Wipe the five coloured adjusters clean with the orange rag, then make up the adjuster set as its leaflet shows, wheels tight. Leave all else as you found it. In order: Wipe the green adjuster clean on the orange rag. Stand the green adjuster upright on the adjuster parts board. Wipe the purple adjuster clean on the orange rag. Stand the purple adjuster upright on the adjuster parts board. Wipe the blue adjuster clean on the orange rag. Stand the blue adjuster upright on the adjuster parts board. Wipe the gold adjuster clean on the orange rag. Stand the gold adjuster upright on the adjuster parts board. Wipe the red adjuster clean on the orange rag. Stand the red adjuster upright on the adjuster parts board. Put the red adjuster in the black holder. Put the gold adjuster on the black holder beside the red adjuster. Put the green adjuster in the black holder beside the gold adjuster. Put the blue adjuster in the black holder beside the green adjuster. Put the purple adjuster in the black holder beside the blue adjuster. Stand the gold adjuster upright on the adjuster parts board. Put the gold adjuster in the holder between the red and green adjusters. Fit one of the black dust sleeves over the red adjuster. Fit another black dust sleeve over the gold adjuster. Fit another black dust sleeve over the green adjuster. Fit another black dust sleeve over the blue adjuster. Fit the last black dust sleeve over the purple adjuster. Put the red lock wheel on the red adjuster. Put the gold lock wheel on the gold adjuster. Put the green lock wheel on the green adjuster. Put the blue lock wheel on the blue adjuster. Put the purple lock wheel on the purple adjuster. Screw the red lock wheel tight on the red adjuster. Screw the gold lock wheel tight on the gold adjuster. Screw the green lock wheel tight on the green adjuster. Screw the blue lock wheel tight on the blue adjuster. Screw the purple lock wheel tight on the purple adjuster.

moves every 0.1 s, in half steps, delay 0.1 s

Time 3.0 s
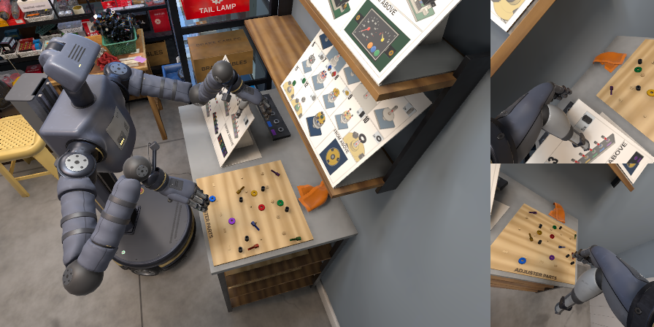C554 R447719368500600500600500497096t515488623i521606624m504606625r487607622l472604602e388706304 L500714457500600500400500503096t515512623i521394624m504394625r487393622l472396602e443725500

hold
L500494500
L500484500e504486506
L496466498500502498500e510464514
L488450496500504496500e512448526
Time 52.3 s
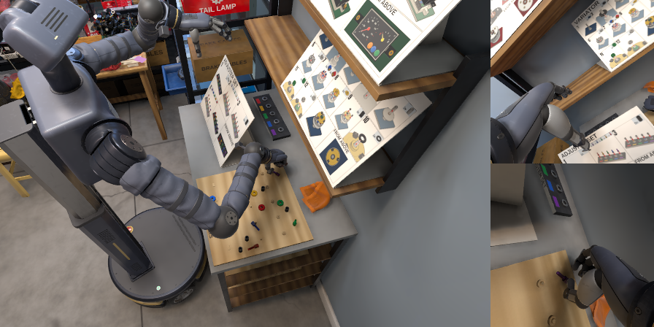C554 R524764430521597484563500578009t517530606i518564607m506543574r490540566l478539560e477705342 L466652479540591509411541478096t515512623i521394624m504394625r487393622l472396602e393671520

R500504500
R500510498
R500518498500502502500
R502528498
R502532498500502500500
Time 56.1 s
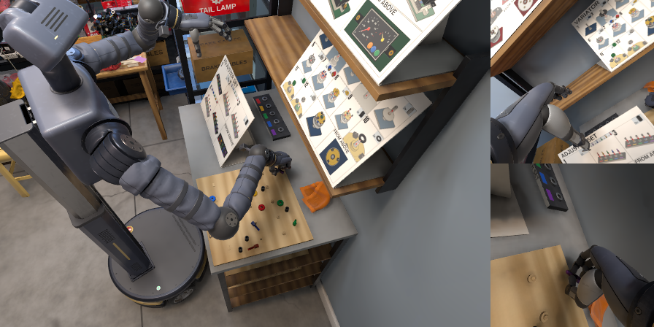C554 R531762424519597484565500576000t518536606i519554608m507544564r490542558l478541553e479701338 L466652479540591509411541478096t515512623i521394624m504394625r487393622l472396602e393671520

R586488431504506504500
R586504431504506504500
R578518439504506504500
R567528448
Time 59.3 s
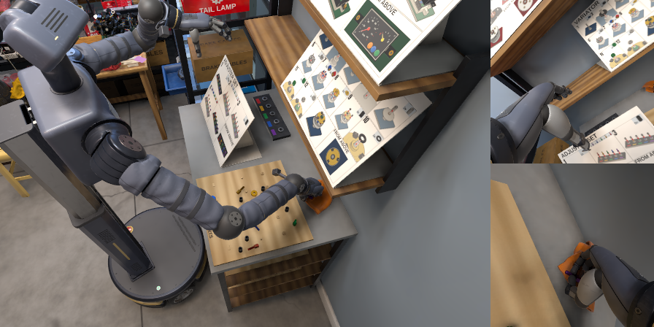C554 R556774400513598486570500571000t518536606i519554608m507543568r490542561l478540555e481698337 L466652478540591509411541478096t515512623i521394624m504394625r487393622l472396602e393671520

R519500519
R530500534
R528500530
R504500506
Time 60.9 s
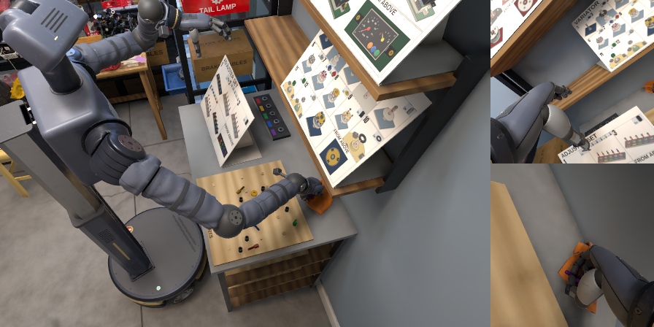C554 R558774403513598486570500571000t518536606i519554608m507543568r490542561l478541555e482699340 L466652479540591509411541478096t515512623i521394624m504394625r487393622l472396602e393671520

hold
hold
hold
hold
R513504513
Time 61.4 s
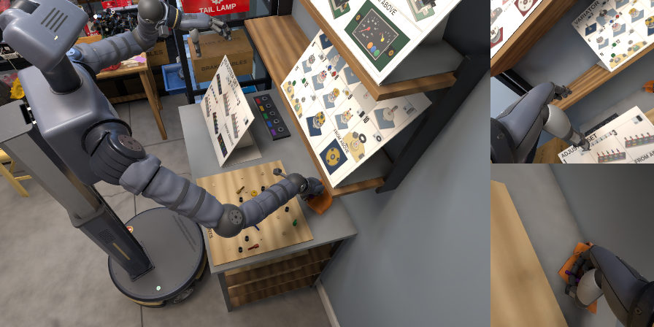C554 R558775403513598486570500571000t518536606i519554608m507543568r490542561l478541555e482699340 L466652479540591509411541478096t515512623i521394624m504394625r487393622l472396602e393671520

R521504523
R504504508
R483504483t500503499i500497499m500501499r500500499l500500499
R470504466m500501498r500500498
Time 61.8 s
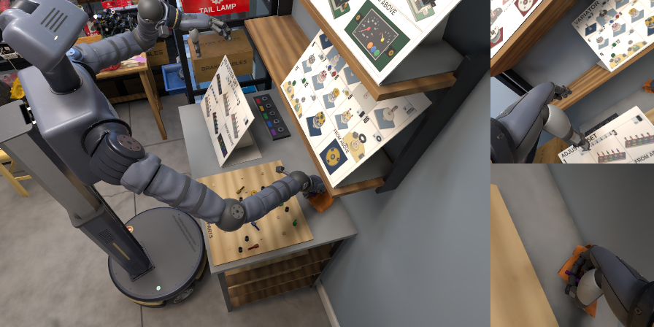C554 R560775405513598487570500571000t518537606i519554607m507543568r490542561l478540555e482699342 L466652479540591509411541478096t515512623i521394624m504394625r487393622l472396602e393671520

R472504468t500504499i501496499l500500498
R491504491m500500498r500501498
R515504515i501496498l501501499
R530504530500500500500
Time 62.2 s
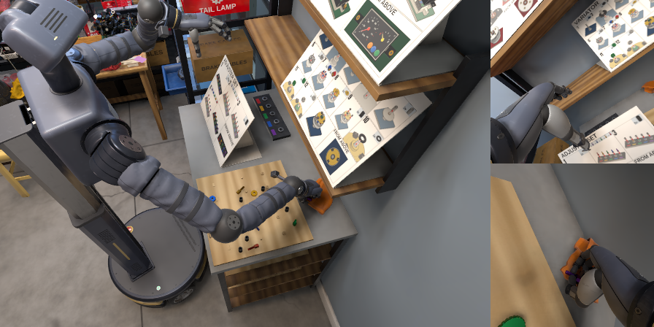C554 R557775401513598487570500571000t517537606i519554608m507544566r490542558l478541553e481699339 L466652478540591509411541478096t515512623i521394624m504394625r487393622l472396602e393671520

R528504530
R506504508
R483504481e496494472
R468504466
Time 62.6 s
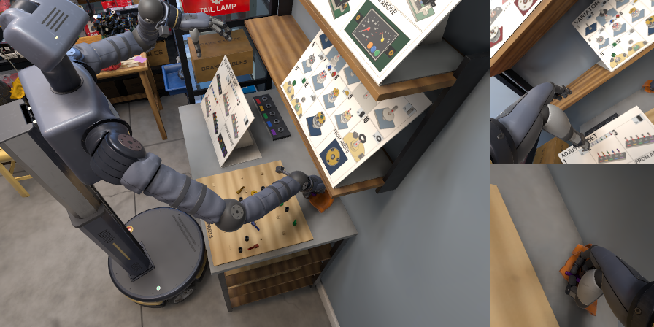C554 R560775405513598487570500571000t517537606i519554607m507544565r490542558l479541553e482699342 L466652479540591509411541478096t515512623i521394624m504394625r487393622l472396602e393671520

R470504468
R491504491
R515504515
R528502530
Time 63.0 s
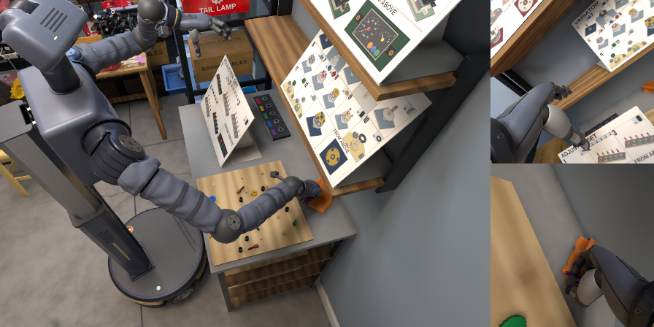C554 R556775401514598487570500571000t517537606i519554607m507544565r490542558l479541553e481698339 L466652478540591509411541478096t515512623i521394624m504394625r487393622l472396602e393671520

R528502528
R506504506
R483504481
R470504466
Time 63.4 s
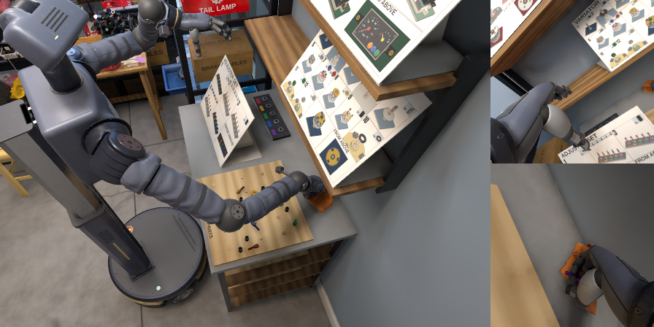C554 R560775404513598487570500571000t517537606i519554607m507544565r490542558l479541553e482699341 L466652479540591509411541478096t515512623i521394624m504394625r487393622l472396602e393671520

R470504468
R491504491
R517504515
R530504530
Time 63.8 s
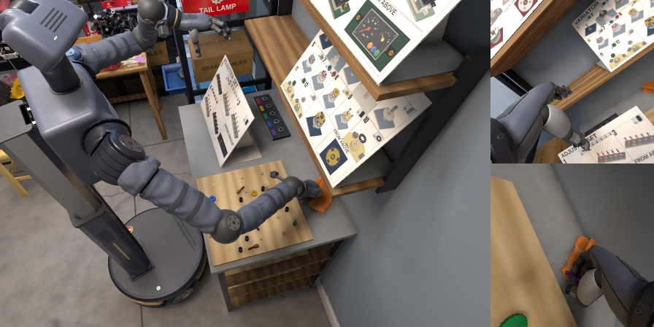C554 R556775401514598487570500571000t517537606i519554607m507544565r490542558l479541553e481699339 L466652478540591509411541478096t515512623i521394624m504394625r487393622l472396602e393671520

R528504530
R506504506
R483504479
R468504466
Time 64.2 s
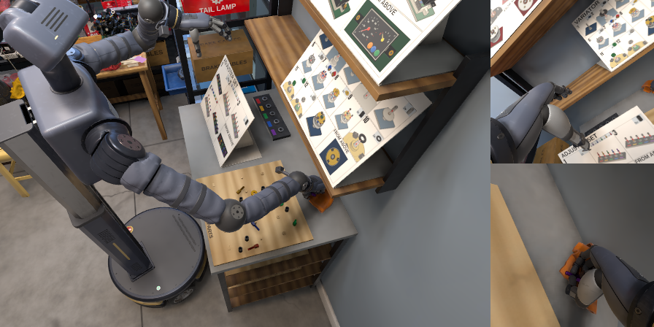C554 R560775404514598487570500571000t517537606i519554607m507544565r490542558l479541553e482699341 L466652479540591509411541478096t515512623i521394624m504394625r487393622l472396602e393671520

R470504468
R491504491
R517504515
R530504530
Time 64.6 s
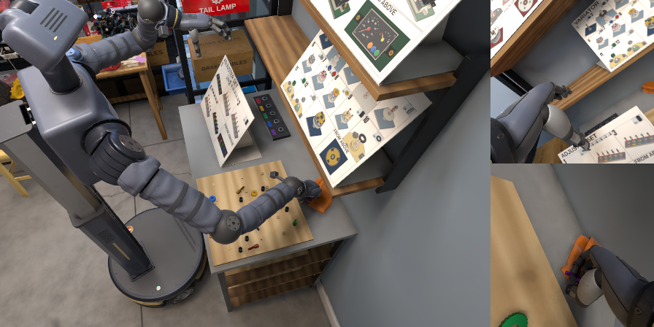C554 R556775400514598487570500571000t517537606i519554607m507544565r490542558l479541553e481699338 L466652478540591509411541478096t515512623i521394624m504394625r487393622l472396602e393671520

R528504528
R504504506
R483504481
R470504468
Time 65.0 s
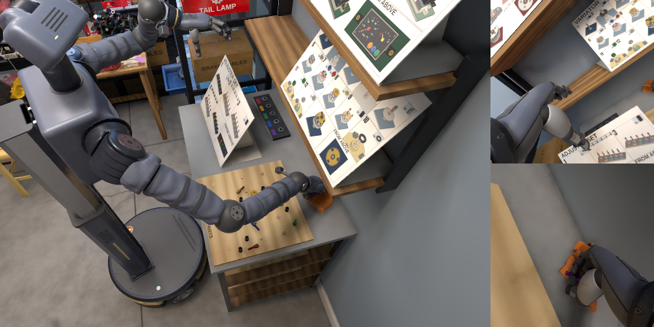C554 R559775404514598487570500571000t517537606i519554607m507544565r490542558l479541553e482699341 L466652479540591509411541478096t515512623i521394624m504394625r487393622l472396602e393671520

R470504468e491492454
R491504491
R515504515
R528504530
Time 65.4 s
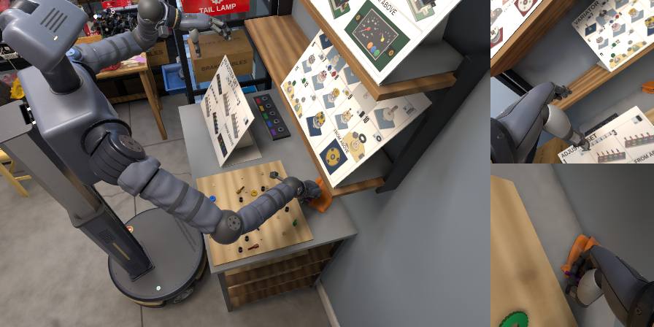C554 R556775400514598487570500571000t517537606i519554607m507544565r490542558l479541553e481698338 L466652478540591509411541478096t515512623i521394624m504394625r487393622l472396602e393671520

R528504528
R506504506
R483504481
R470504466
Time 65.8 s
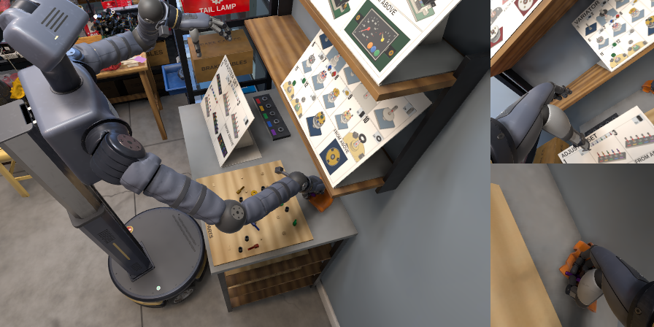C554 R559775404513598487570500571000t517537606i519554607m507544565r490542558l479541553e482698340 L466652479540591509411541478096t515512623i521394624m504394625r487393622l472396602e393671520

R470504468
R491504491
R515506517
R530506532
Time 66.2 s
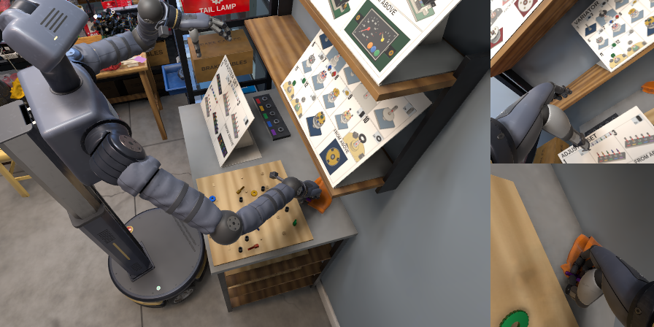C554 R556775400514598487570500571000t517537606i519554607m507544565r490542558l479541553e481698338 L466652478540591509411541478096t515512623i521394624m504394625r487393622l472396602e393671520

R528504530
R506504506
R483504481
R470504466
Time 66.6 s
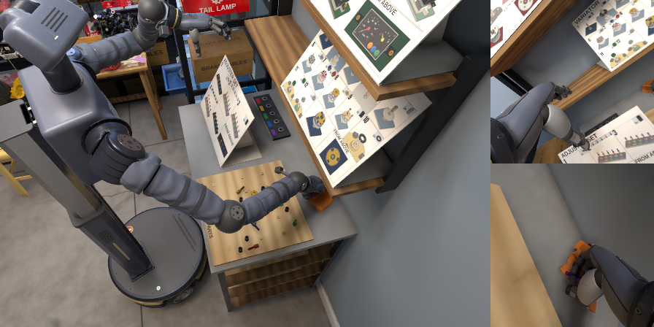C554 R559775404513598487570500571000t517537606i519554607m507544565r490542558l479541553e482698340 L466652479540591509411541478096t515512623i521394624m504394625r487393622l472396602e393671520

R470506468
R491504489
R513504513
R517504517
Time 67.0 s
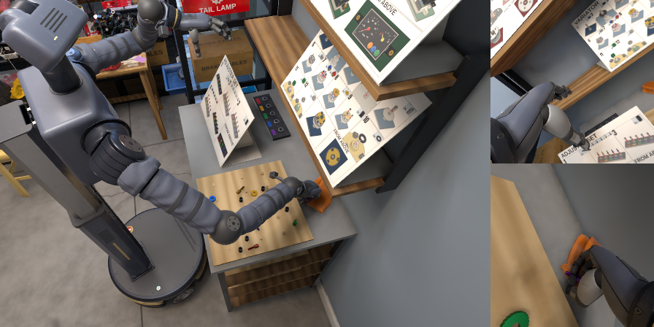C554 R556775400514598487570500571000t517537606i519554607m507544565r490542558l479541553e481698337 L466652478540591509411541478096t515512623i521394624m504394625r487393622l472396602e393671520

hold
hold
hold
hold
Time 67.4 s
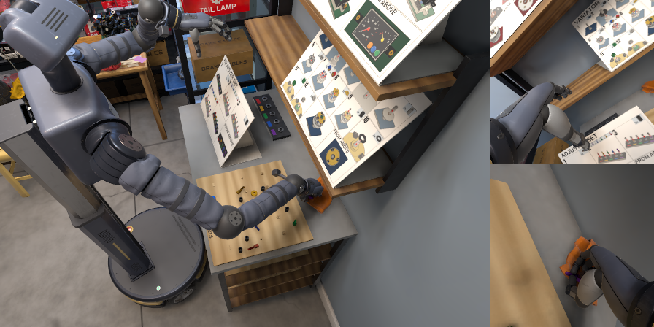C554 R557775402514598487570500571000t517537606i519554607m507544565r490542558l479541553e481699339 L466652479540591509411541478096t515512623i521394624m504394625r487393622l472396602e393671520

R500500500
R500494500
R498478500500504500500
R494462502500508500500t501503499i500497499
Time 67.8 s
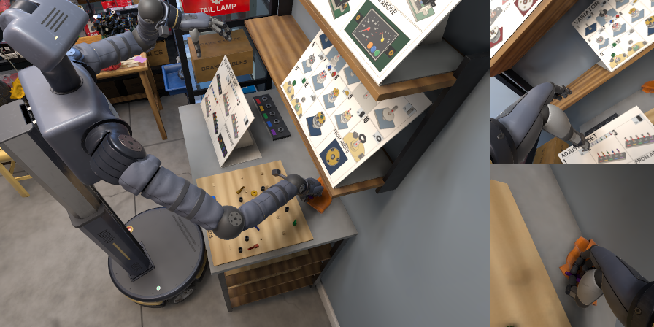C554 R557774402513598487570500571000t517537606i519554607m507544565r490542558l479541553e481698338 L466652479540591509411541478096t515512623i521394624m504394625r487393622l472396602e393671520

R483450509502522502500t501502499i500498499m500500501l500499500
R471448516502538504500r500499501l500499501
R460456527504554504500m500500502r500499502e494510504
R452470533504566502500l500500502e492522527
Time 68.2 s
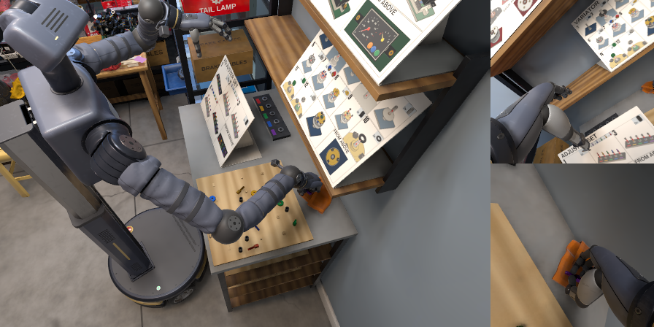C554 R553764404509599486583500555000t517536606i519554608m507544566r490542559l478540553e480698336 L466652479540591509411541478096t515512623i521394624m504394625r487393622l472396602e393671520

R446486537504574502500e489534547
R444498539504578502500t501503499i501497499
R444510539504576500500i501496498r500500499l501500499
R446518537504572500500t501504498m500500499
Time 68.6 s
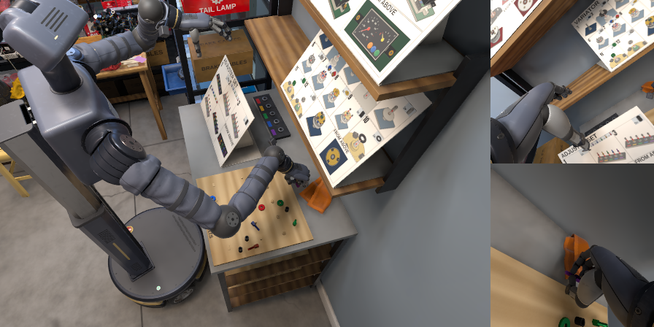C554 R541761412501599488600500504000t517536606i519554608m507544567r490542560l478541555e477706347 L466652479540591509411541478096t515512623i521394624m504394625r487393622l472396602e393671520

R454526531504562500500m500500498r500501498l500500498
R463530524502550500500t500504498
R475526516502532500500
R487516509500518500500t500502499i500498499l501500500
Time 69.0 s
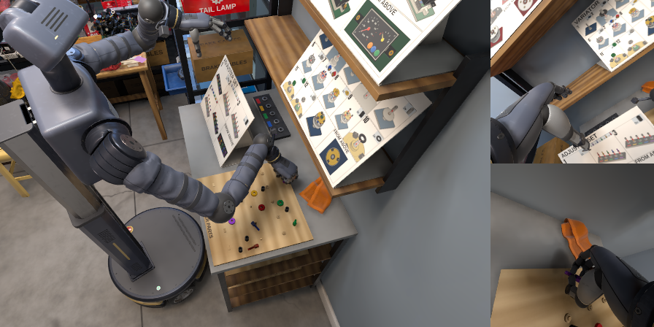C554 R532767418497600491593500463000t517537606i519554608m507544565r490542558l478541553e473712360 L466652479540591509411541478096t515512623i521394624m504394625r487393622l472396602e393671520

R494508504m500500502r500499501l501500501
R498502502r500499502
R500500500500500500500l500500502
hold
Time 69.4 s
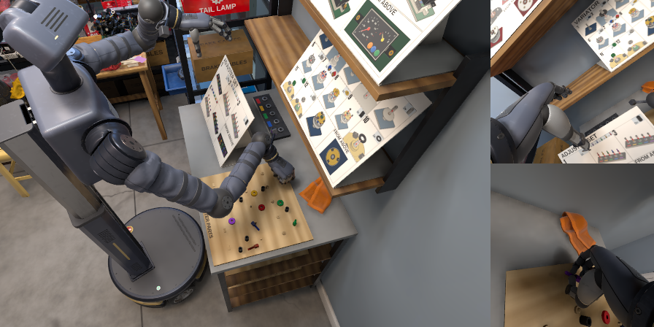C554 R531768419496600491591500458000t517536606i519554608m507544567r490541560l479540554e472713362 L466652479540591509411541478096t515512623i521394624m504394625r487393622l472396602e393671520

hold
R500506500
R500512500
R498520500
R500522500
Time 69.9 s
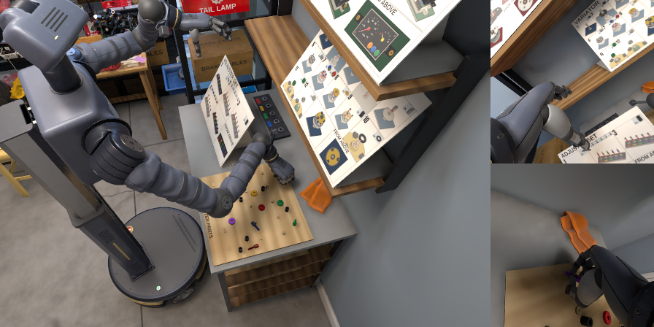C554 R531770419496600492591500459000t517536606i519554608m507544567r490541560l478541555e472713362 L466652479540591509411541478096t515512623i521394624m504394625r487393622l472396602e393671520

R500518498
R500510500
hold
hold
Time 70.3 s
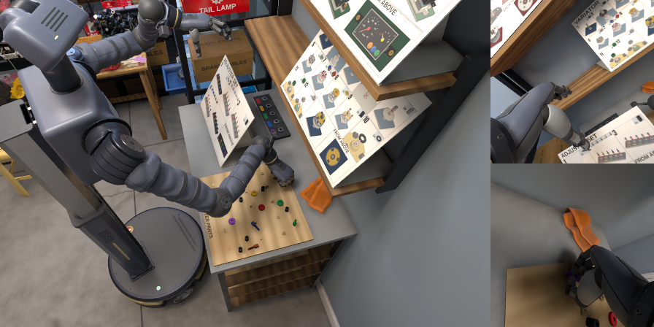C554 R531773419496600491591500459000t517536606i519554608m507544567r490541560l478541555e471714363 L466652479540591509411541478096t515512623i521394624m504394625r487393622l472396602e393671520

hold
hold
Rm500500501
Rt500501500i500499500
Rt500499500i500501500m500500499
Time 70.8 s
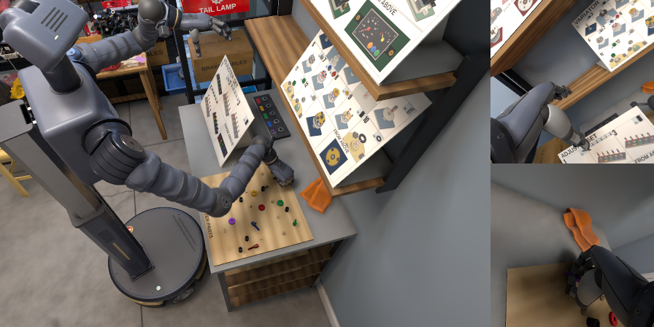C554 R531773419496600492591500459000t517536606i519554608m507544568r490541560l478541555e471714363 L466652479540591509411541478096t515512623i521394624m504394625r487393622l472396602e393671520

Rt500498500i500502500m500500499
Rt500496500i500504500
Rt500495500i499505500
Rt500495501i499508500m500500504r500500502l500500502
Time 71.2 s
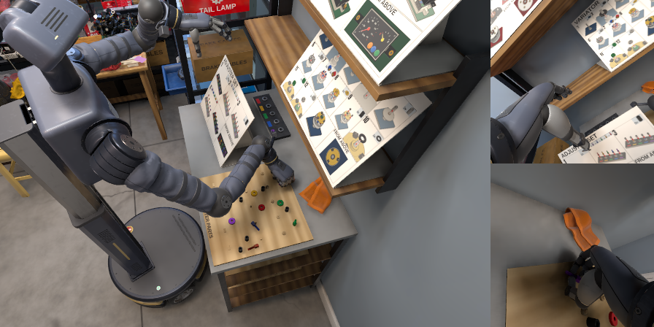C554 R531773419496600491591500459003t517532606i519558608m507544567r490541560l478541555e471714363 L466652479540591509411541478096t515512623i521394624m504394625r487393622l472396602e393671520

Rt500498500m499499505r500500503l501498503
Rm499500506
Ri500501500r500500502l500499503
Rr500500502l500500502
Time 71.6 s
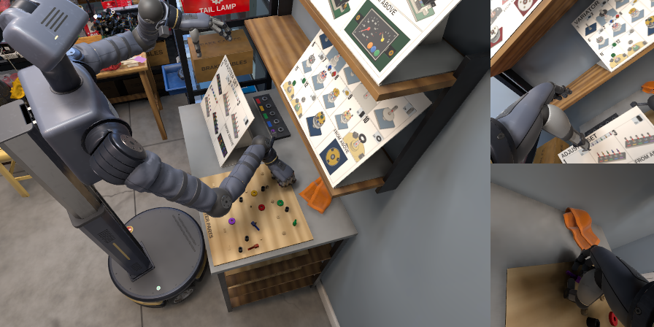C554 R531773419496600491591500459008t517531606i518564608m506544573r490541563l479539558e471714363 L466652479540591509411541478096t515512623i521394624m504394625r487393622l472396602e393671520

Rm500500501
R500500500498500502500m500500501r500500502
R500500500486500507500r500499501
R500500500473500512500
R500500504459500519500r500499501
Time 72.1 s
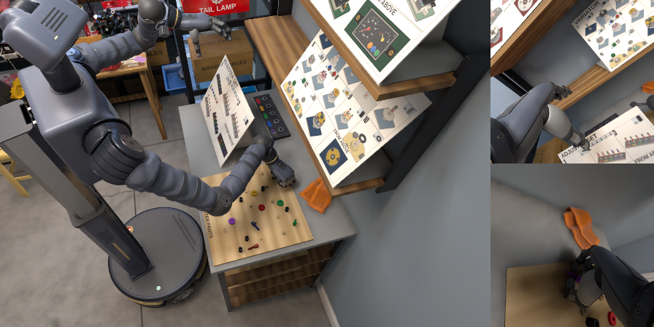C554 R531773419493599485591500459008t517531606i518564608m506544574r490541566l479539559e472712368 L466652478540591509411541478096t515512623i521394624m504394625r487393622l472396602e393671520

R500500504451500523500
R500500504453500521500
R500500502463500516500i499500500
R500500500479500509500
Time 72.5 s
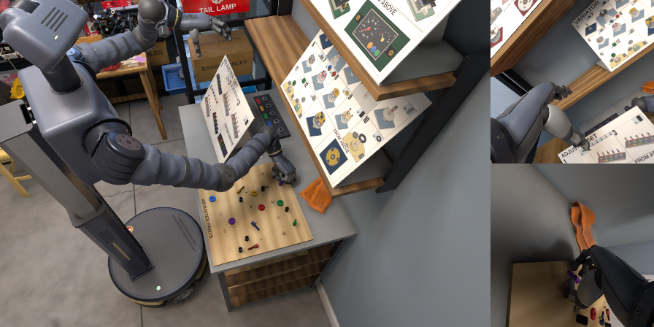C554 R531772418479587455591500458008t517531606i518564608m506544574r490540566l479539559e473704390 L466652479540591509411541478096t515512623i521394624m504394625r487393622l472396602e393671520

hold
hold
R500500498
hold
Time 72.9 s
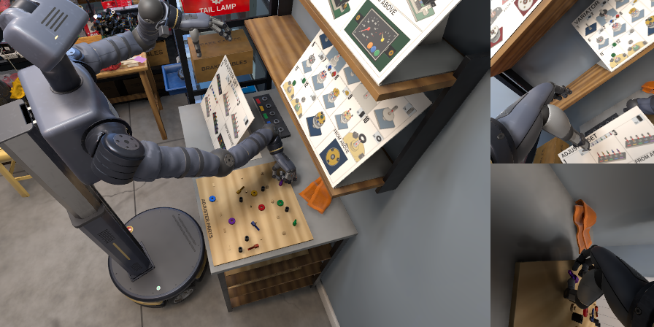C554 R531772418477583449591500458008t517531606i518564608m506544574r490540566l479539559e473702393 L466652479540591509411541478096t515512623i521394624m504394625r487393622l472396602e393671520

hold
hold
hold
R500498500
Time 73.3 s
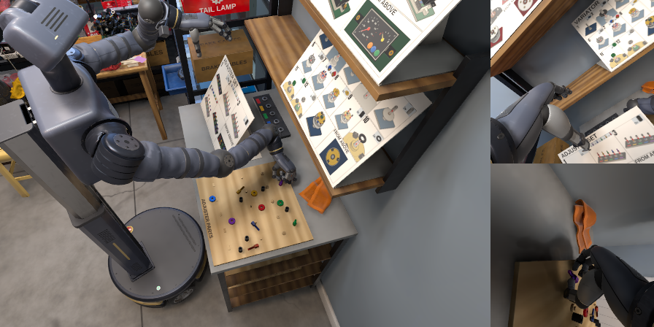C554 R531772418477583449591500458008t517531606i518564608m506544574r490540566l479539559e473703392 L466652479540591509411541478096t515512623i521394624m504394625r487393622l472396602e393671520

hold
R498498500
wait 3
Rt501505500i501495500
hold
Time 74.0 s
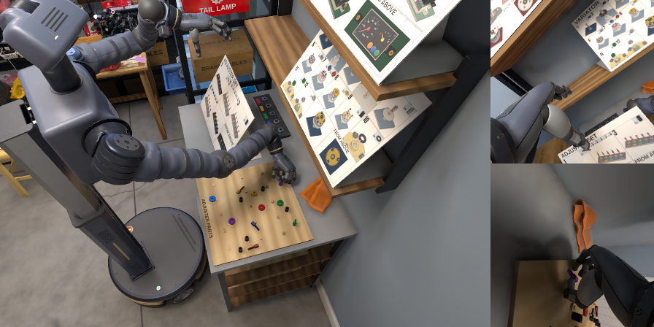C554 R530772418477583449591500458008t517531606i518564608m506544574r490540566l479539559e473703392 L466652479540591509411541478096t515512623i521394624m504394625r487393622l472396602e393671520

hold
Ri500495500
Ri500495500
Rt499501500i500495500
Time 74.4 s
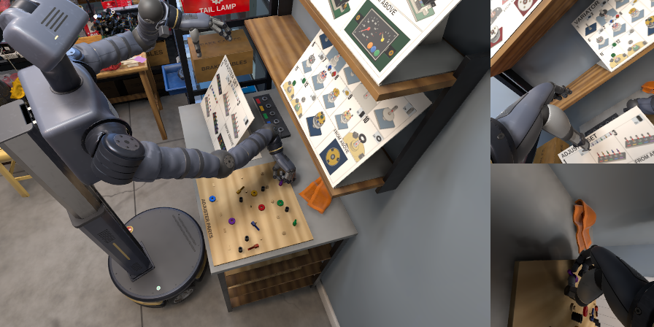C554 R530772418477583449591500458000t518536606i518558608m506544574r490540566l479539559e473703392 L466652479540591509411541478096t515512623i521394624m504394625r487393622l472396602e393671520

Rt500502500i501495500
Rt500499500i500499500
Rt500501499i500498498m500500499r500500499
Rt500503498i500497497m500500497r500500497l501500497
